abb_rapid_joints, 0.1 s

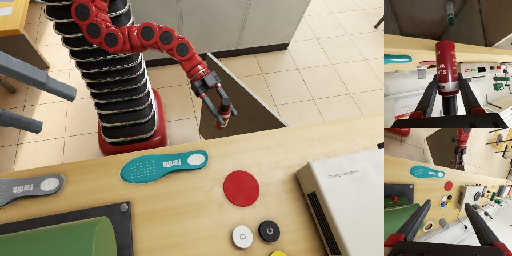R joints 27 33 -21 10 46 -37 40, 645 91 1310, 5 62 -79, -8 79 61, 80. L joints 47 -6 -26 33 8 -20 -63, 517 428 973, 82 42 -38, -45 89 0, 40. Torso joints 793. Camera 843 249 1579, -45 10 -89, 18 98 2
T_ROB_R: MoveAbsJ [26.5,33.3,-21.5,9.7,45.7,-37.1,40.2], vmax, fine, tool0;
T_ROB_R: g_MoveTo 80.0;
T_ROB_L: MoveAbsJ [46.6,-6.1,-25.8,33.2,8.1,-20.3,-63.5], vmax, fine, tool0;
T_ROB_L: g_MoveTo 40.5;
Set_torso [792.8];

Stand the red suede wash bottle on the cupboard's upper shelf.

T_ROB_R: MoveAbsJ [26.5,33.3,-21.5,9.7,45.6,-37.1,40.2], vmax, fine, tool0;
T_ROB_L: MoveAbsJ [56.8,-7.3,-20.6,30.5,21.9,-18.2,-68.9], vmax, fine, tool0;
T_ROB_L: g_MoveTo 30.9;
